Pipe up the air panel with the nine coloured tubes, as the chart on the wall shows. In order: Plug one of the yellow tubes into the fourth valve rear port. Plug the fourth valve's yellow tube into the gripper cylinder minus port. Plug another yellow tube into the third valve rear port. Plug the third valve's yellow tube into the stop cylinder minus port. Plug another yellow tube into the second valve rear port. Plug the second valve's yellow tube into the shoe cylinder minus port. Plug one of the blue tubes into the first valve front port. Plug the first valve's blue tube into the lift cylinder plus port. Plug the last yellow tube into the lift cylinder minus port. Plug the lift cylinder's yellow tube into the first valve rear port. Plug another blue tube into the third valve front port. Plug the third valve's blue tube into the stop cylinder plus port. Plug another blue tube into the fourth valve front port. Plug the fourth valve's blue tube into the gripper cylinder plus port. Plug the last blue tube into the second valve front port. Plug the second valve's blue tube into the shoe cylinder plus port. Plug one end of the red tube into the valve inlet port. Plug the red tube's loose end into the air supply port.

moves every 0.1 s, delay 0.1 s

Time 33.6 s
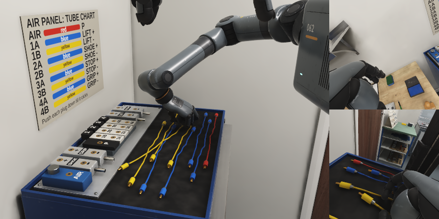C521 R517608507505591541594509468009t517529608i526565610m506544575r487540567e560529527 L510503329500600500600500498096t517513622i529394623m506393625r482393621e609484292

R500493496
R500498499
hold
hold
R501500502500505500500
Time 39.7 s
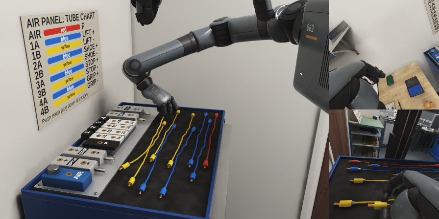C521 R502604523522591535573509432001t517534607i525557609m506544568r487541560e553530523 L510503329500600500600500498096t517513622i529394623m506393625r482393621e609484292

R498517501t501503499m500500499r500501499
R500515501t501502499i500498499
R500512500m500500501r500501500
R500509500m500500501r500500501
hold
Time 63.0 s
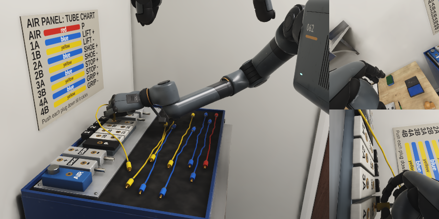C521 R453600502444562555419469451000t516534607i525558609m506544568r487541561e583566519 L510503329500600500600500498096t517513622i529394623m506393625r482393621e609484292

R499493501492499495500m500499504r500499506
R499492501490498493500t500499500i500501500r500499503
R498491502489498493500r500500499
R498491502490498494500r500500499
R499494501492499495500r500500499
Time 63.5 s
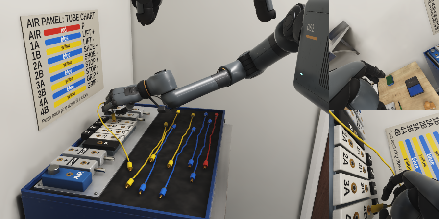C521 R453596502449575542416469455006t517530607i525562609m506544575r487540568e580558524 L510503329500600500600500498096t517513622i529394623m506393625r482393621e610484292

R499495500494500496500
hold
hold
R500500501m500501501
hold
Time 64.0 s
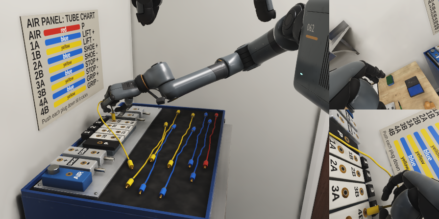C521 R453594502453581535415470457006t517530607i525562609m506543575r487540567e578553527 L510503329500600500600500498096t517513622i529394623m506393625r482393621e609484292

hold
hold
hold
R500501501499499500500t500502500i500498500
R500501502t500505500i500495500
R500501502m500500499
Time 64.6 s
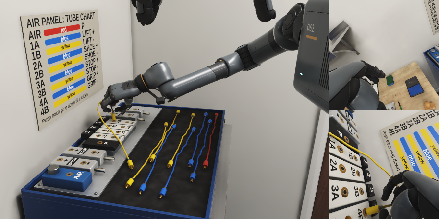C521 R453595502453581534415469457006t517531607i525562609m506544575r487540567e579552527 L510503329500600500600500498096t517513622i529394623m506393625r482393621e609484292

R500502501i500495500
Rt500502500i500495500
R500501500t500502500i500495500m500499500
R500501500t500498500i500495500
R500502500t500501499i500498499
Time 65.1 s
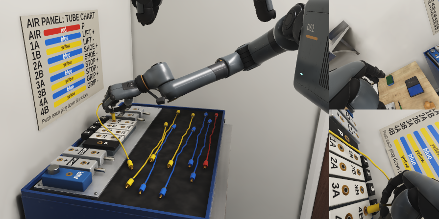C521 R452595502453581534415469456000t517535608i525555609m506544575r487540567e579552527 L510503329500600500600500498096t517513622i529394623m506393625r482393621e609484292

Rt501507497i499493496m500500497r500500498
Rt502510496i500493495m500500497r500500497
R500504500t502511496i499492495m500500497
R500507501t502511495m500500497r500500497
R499510501i499491495m500500497r500500497
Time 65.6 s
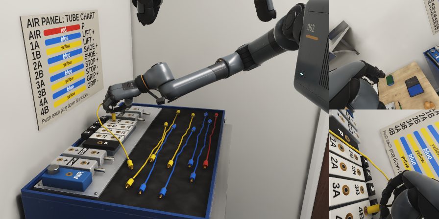C521 R453595502453581534416469456000t516535608i524553609m506544572r487540564e579553527 L510503329500600500600500498096t517513622i529394623m506393625r482393621e609484292

R499513501t503512495i499490494m500500497
R499515502t504512495m500500497r500500497
R499517503
R500517503i499489494m500500497r500500497
R500516504
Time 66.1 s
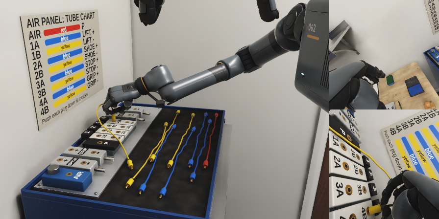C521 R452597502452581534416468456000t514537607i524553607m506544568r487540561e579555526 L510503329500600500600500498096t517513622i529394623m506393625r482393621e610484292

Rm500500497r500501498
hold
L496500502500500500500
Rm500501498r500501499
hold
